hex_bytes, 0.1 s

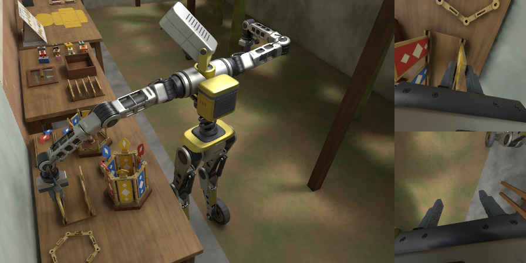R 346 870 1845, 0 100 0, -62 0 -79, 77. L -538 1077 842, -1 100 -1, -91 -1 -42, 24. Base. Camera 1233, 3 63 77, 100 -5 0

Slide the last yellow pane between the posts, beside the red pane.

8008008008008008004CB800800800800800800FFF800800800
